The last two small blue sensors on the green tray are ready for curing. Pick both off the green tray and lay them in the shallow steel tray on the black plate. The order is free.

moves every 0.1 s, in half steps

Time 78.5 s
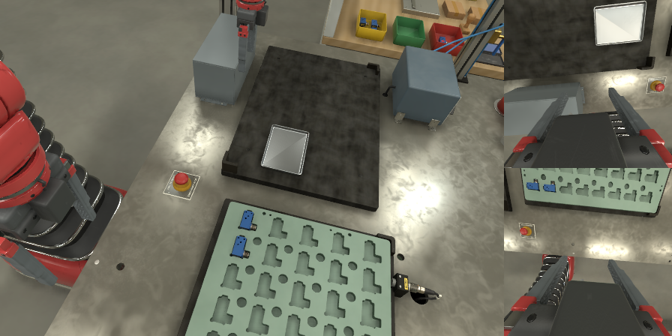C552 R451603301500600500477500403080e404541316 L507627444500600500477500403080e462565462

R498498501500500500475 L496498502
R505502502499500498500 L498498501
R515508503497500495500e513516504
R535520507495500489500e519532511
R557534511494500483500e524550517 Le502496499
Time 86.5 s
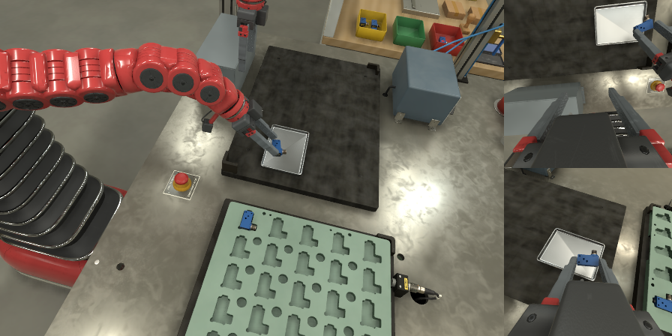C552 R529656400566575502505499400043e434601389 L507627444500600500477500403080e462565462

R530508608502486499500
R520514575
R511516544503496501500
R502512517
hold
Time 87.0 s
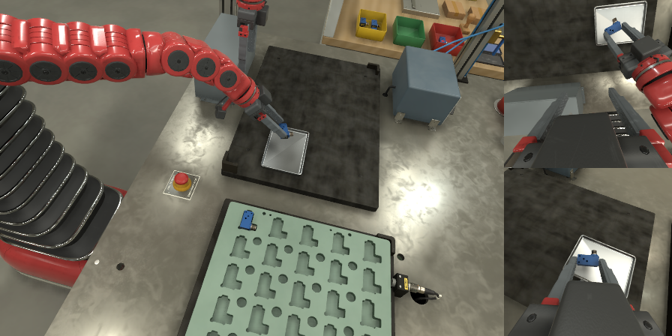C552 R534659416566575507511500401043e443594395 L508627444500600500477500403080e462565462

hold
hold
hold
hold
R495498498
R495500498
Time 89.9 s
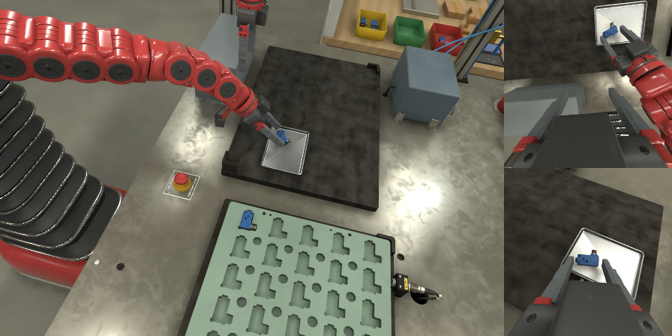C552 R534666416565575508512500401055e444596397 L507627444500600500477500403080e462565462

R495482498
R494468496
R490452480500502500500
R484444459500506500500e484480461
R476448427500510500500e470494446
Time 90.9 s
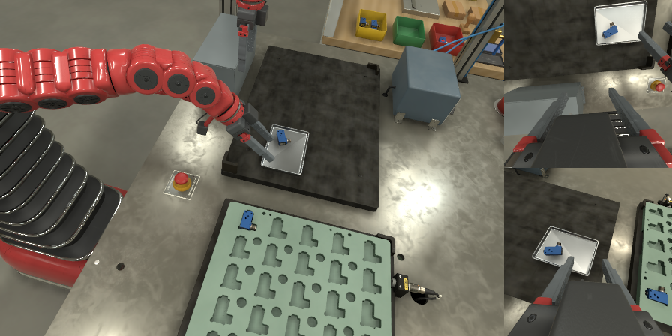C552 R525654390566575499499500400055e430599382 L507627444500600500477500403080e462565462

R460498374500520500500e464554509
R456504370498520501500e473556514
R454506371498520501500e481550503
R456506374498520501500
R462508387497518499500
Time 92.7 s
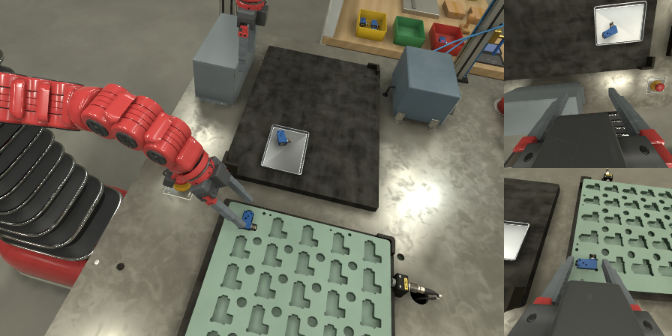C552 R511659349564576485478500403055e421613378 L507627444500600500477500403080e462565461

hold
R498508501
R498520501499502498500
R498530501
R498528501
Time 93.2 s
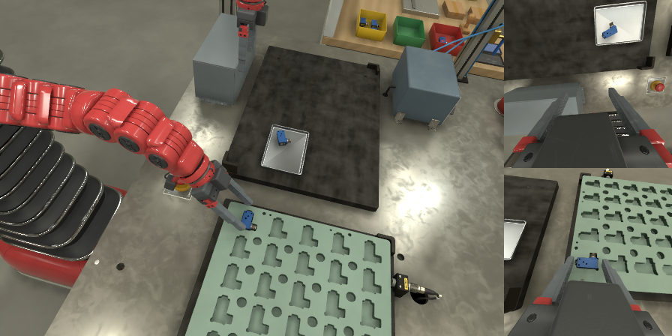C552 R512663349564575485477500403055e421615378 L507627444500600500477500403080e462565461

R497522499
R496516500
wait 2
R498498501500500500460
R498498501500500500460
R498498501500500500460
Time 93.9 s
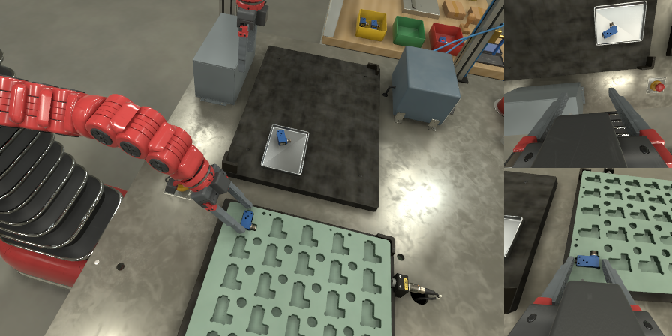C552 R511666349564575484477500403055e420617377 L507627444500600500477500403080e462565461

hold
hold
R497498499500500500460
R497498499500500500490
R497498499500500500490
R497496499500500500490
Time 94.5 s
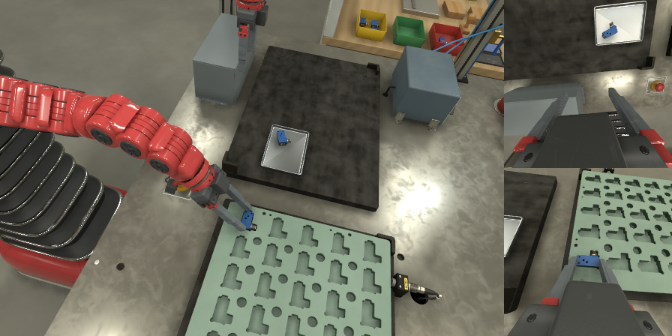C552 R511666349564575484477500403043e420617377 L507627444500600500477500403080e462565461

R498484501
R498470501
R498456501
R497450499 L496498502
R499458498
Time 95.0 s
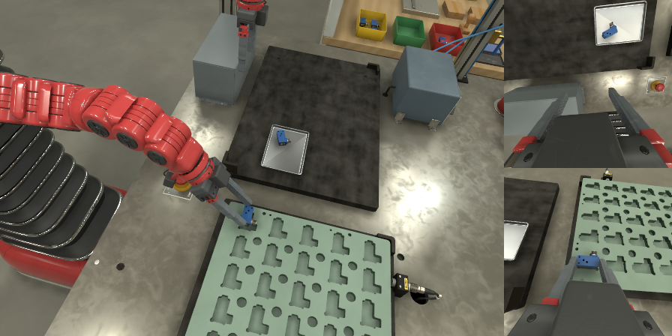C552 R511660350564575485477500403043e421614379 L507627444500600500477500403080e462565461

hold
hold
hold
R504492512
R508488525
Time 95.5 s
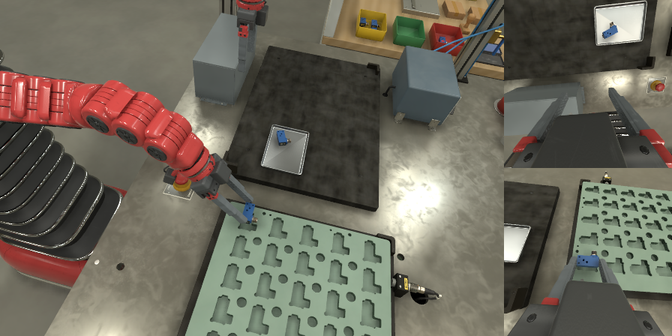C552 R512657350564575484477500403043e422613379 L507627444500600500477500403080e462565462

R518486549
R527484570
R537486589
R542490604
R545496614
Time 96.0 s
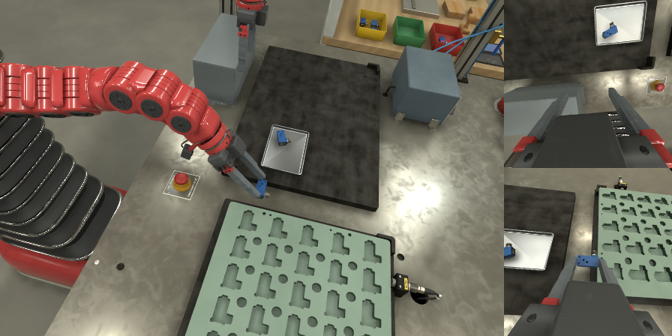C552 R520655367564576484476499403043e426610385 L507627444500600500477500403080e462565462

R545494614
R545498619
R546498616502498499500
R539506603
R533512586
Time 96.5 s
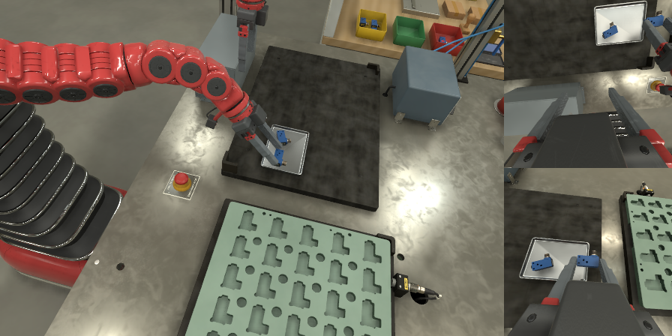C552 R530656391564576484477499403043e436602392 L507627444500600500477500403080e462565462

R522516561
R511518535
R503514514
hold
hold
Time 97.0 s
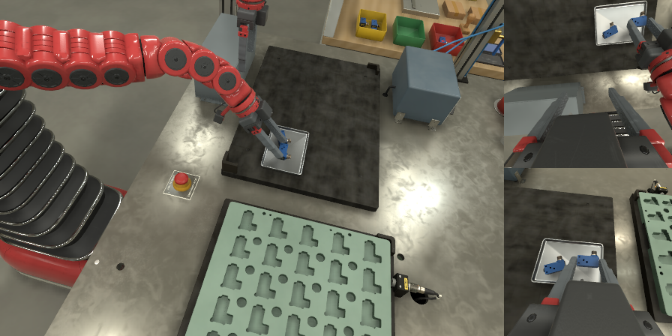C552 R533660398564576485477500403043e442598396 L507627444500600500477500403080e462565462

hold
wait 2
R495510498
R495520498
R495528498
R495526498
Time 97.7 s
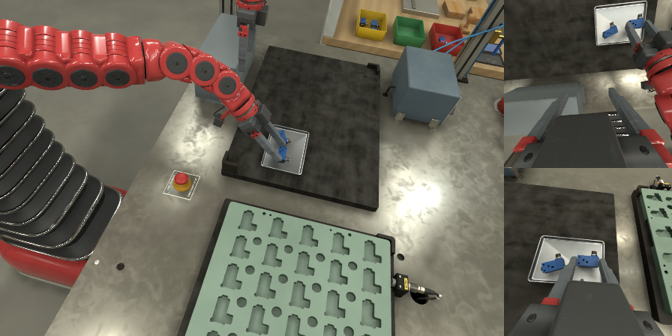C552 R533663398564576485477500403043e442599397 L507627444500600500477500403080e462565462

R496520497
R496514500500500500514
R497506499500502500512
R496500497
hold
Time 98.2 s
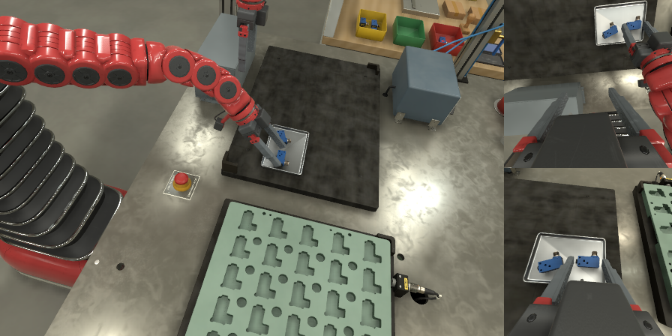C552 R533666398563576484476500403055e443600397 L507627444500600500477500403080e462565462

hold
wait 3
R493496499
hold
hold
hold
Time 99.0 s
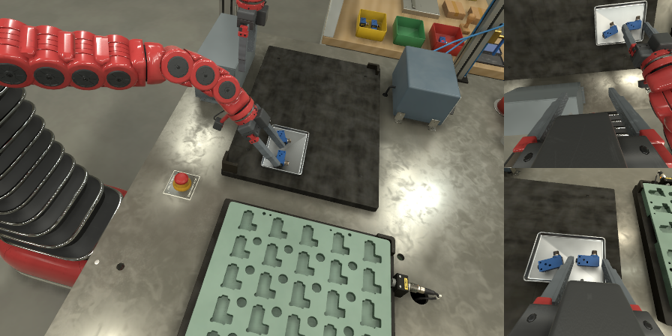C552 R533666398563576484476500403055e442600397 L507627444500600500477500403080e462565462

hold
R495482498
R491464500499498498525
R481436503e477494494
R470412507
R455400509
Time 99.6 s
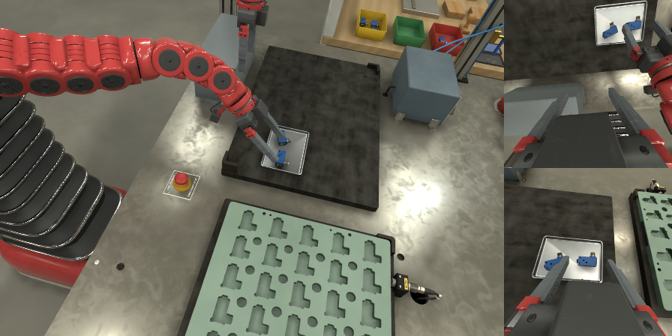C552 R530657398564575485477500403080e438601397 L507627444500600500477500403080e462565462

R448400509
R453420508501502502500
R464440505
R479468502
hold
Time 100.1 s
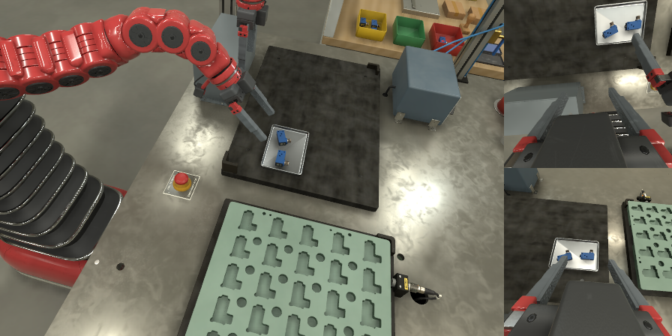C552 R522642400564576485477501403080e429598403 L507627444500600500477500403080e462565462

hold
hold
R497496499
hold
hold
R499496498
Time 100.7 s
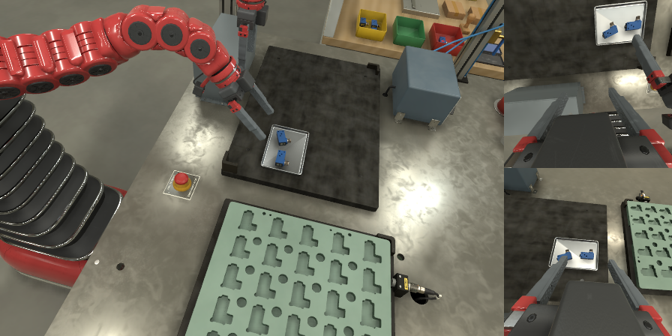C552 R522641400563576485477500403080e429598404 L507627444500600500477500403080e462565462

R500496500
hold
hold
hold
hold
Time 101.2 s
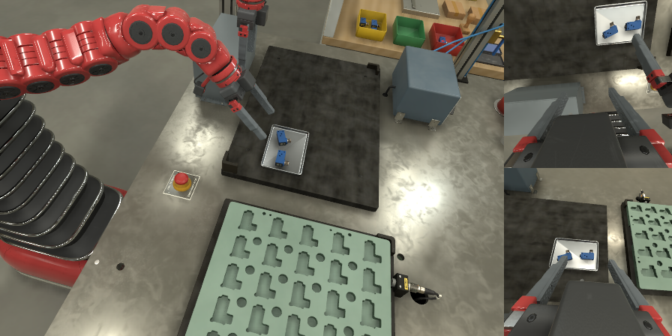C552 R522641400563576485476500403080e430598403 L507627444500600500477500403080e462565462

hold
hold
hold
hold
hold
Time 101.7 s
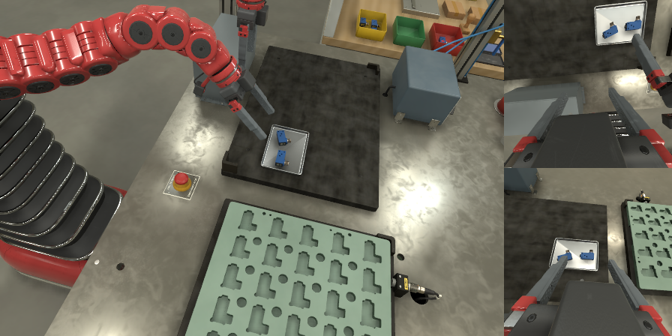C552 R522641400563576485476500403080e430598403 L507627444500600500477500403080e462565462

done
